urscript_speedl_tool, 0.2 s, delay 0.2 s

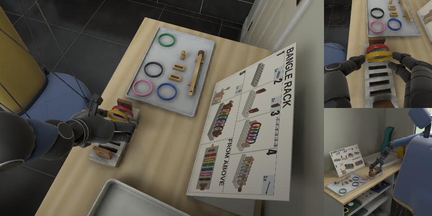R -102 615 310, 32 77 56, 90 -4 -44, 63, tips 0 -44 174, 15 45 176, -15 39 175. Base. Camera 678, 5 86 50, 100 -6 0

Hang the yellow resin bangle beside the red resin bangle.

speedl(in_tool([-0.014, 0.001, 0.014, 0.00, 0.00, 0.00]), a=5)
rq_move(173)
set_thumb([0.000, 0.000, 0.000])
set_index([0.000, 0.000, 0.000])
set_middle([0.000, 0.000, 0.000])
set_base([0.000, 0.000, 0.00])
